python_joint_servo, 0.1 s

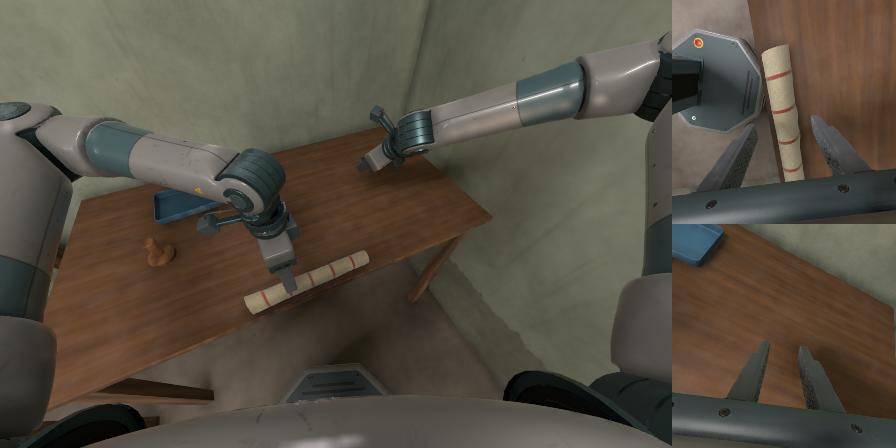R joints 110 36 -124 114 -132 45 63, 712 -136 940, 64 23 -74, 53 -82 21, 39. L joints 92 29 -93 139 -91 88 41, 379 93 908, 0 0 -100, 93 35 0, 75. Torso joints 657. Base. Camera 131 -5 1376, 62 -4 -78, -6 -100 0
right.servo_j([1.919, 0.633, -2.168, 1.990, -2.296, 0.794, 1.104])
right.gripper.move(0.039)
left.servo_j([1.603, 0.508, -1.623, 2.432, -1.581, 1.530, 0.715])
left.gripper.move(0.075)
torso.move(0.657)
base.move(0.000, 0.000, 0.000)

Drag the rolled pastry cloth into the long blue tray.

right.servo_j([1.919, 0.633, -2.168, 1.989, -2.296, 0.793, 1.103])
left.servo_j([1.544, 0.436, -1.662, 2.358, -1.662, 1.520, 0.717])
